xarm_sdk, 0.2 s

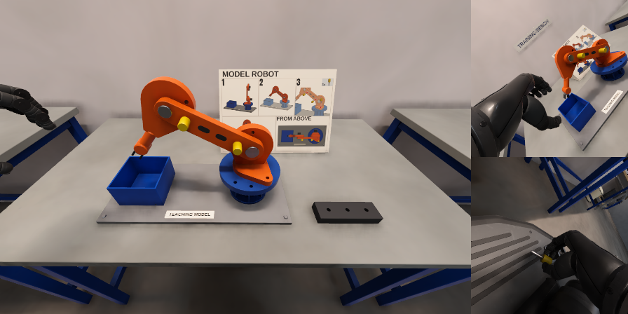R 103 -94 300, -13 -8 -99, 54 -84 0, 15, tips 15 33 124, 24 63 125, 6 63 125, -10 43 56, -22 42 51. L 390 305 1085, 39 -18 -90, -82 39 -43, 60, tips 15 -9 124, 21 -84 125, 5 -84 125, -12 -85 121, -27 -87 109. Base. Head 0 29. Camera 193 2 1231, 75 0 -66, 0 -100 0
right.set_servo_cartesian([102.8, -94.4, 299.8, -179.8, 9.0, 32.5])
right.set_gripper_position(132)
right.move_thumb(15.4, 33.0, 123.6)
right.move_index(23.5, 62.8, 125.3)
right.move_middle(6.5, 63.0, 124.7)
right.move_ring(-10.2, 43.4, 55.7)
right.move_little(-21.9, 41.9, 51.1)
left.set_servo_cartesian([389.9, 305.4, 1085.1, -154.8, 0.3, -115.4])
left.set_gripper_position(532)
left.move_thumb(15.3, -8.9, 123.8)
left.move_index(20.7, -83.8, 125.1)
left.move_middle(4.5, -84.3, 124.8)
left.move_ring(-12.4, -84.8, 121.3)
left.move_little(-27.3, -87.1, 109.5)
base.move(0.0, 0.0, 0.0)
head.move(-0.1, 28.7)

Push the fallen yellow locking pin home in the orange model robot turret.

right.set_servo_cartesian([103.8, -94.4, 312.1, -179.8, 9.0, 32.5])
right.set_gripper_position(0)
right.move_thumb(16.3, 42.2, 120.8)
right.move_index(22.6, 57.3, 123.4)
right.move_middle(5.8, 58.3, 122.7)
right.move_ring(-10.2, 43.1, 55.5)
right.move_little(-21.2, 41.2, 51.3)
left.set_servo_cartesian([390.1, 305.3, 1084.4, -154.8, 0.4, -115.4])
left.set_gripper_position(531)
left.move_thumb(15.4, -9.0, 123.9)
left.move_index(20.6, -84.0, 125.1)
left.move_middle(4.5, -84.1, 124.7)
left.move_ring(-12.4, -85.0, 121.3)
left.move_little(-27.0, -86.4, 109.4)
base.move(0.1, 0.0, 0.0)
